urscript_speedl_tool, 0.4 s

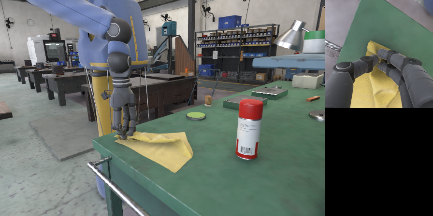R -147 294 696, 0 100 0, 37 0 93, 0, tips 0 -10 176, 15 6 178, -15 7 178. Camera 1175, -1 28 96, 100 3 0

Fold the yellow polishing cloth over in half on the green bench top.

speedl(in_tool([0.000, 0.000, 0.000, 0.00, 0.00, 0.00]), a=5)
rq_move(215)
set_thumb([0.000, -0.041, 0.007])
set_index([0.000, 0.040, 0.006])
set_middle([0.000, 0.040, 0.005])
